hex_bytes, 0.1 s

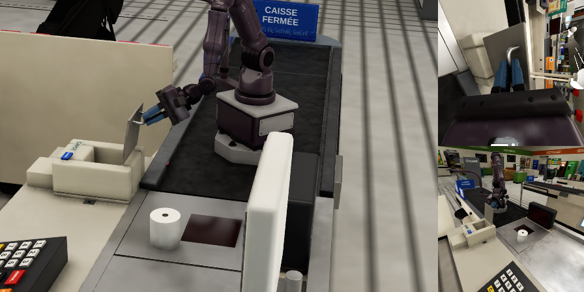R -159 762 1831, -85 46 -24, -49 -87 9, 8. Camera 987, 2 42 91, 100 -4 0

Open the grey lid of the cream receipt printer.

800800800800800800B6C
